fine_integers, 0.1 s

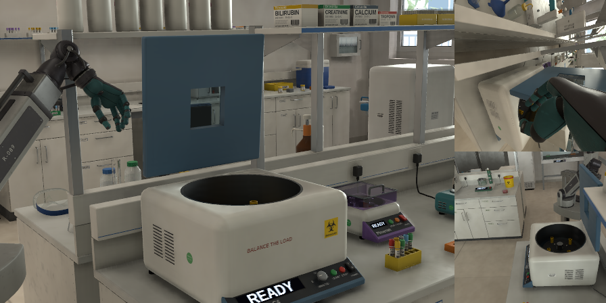R 326 369 1344, 40 -46 -79, 51 83 -22, 26, tips 15 27 122, 21 68 123, 4 68 123, -12 69 120, -28 71 108. Camera 914 -1189 1585, -17 97 -19, 99 17 -2
32616,36867,134448,6104,24911,-5041,2598,1491,2707,12170,2119,6815,12297,404,6796,12294,-1242,6902,11979,-2774,7062,10750

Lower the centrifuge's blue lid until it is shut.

33402,40920,137578,6035,24292,-5413,2553,1537,2745,12244,2115,6777,12212,406,6728,12304,-1245,6900,11982,-2763,7122,10780
